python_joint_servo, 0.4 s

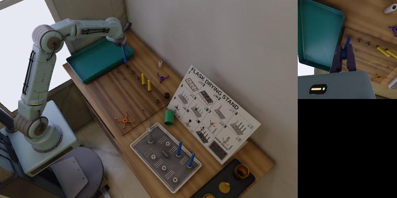R joints -21 37 -15 83 12 50 131, 682 149 205, 32 19 -93, 50 -87 -1, 11. Torso joints 513. Base. Camera 246 -743 1145, 29 45 -84, 80 -60 -5
arm.servo_j([-0.362, 0.644, -0.265, 1.453, 0.208, 0.867, 2.294])
arm.gripper.move(0.011)
torso.move(0.513)
base.move(0.000, 0.000, 0.000)

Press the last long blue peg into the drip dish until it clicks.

arm.servo_j([-0.328, 0.615, -0.262, 1.494, 0.210, 0.853, 2.288])
arm.gripper.move(0.000)
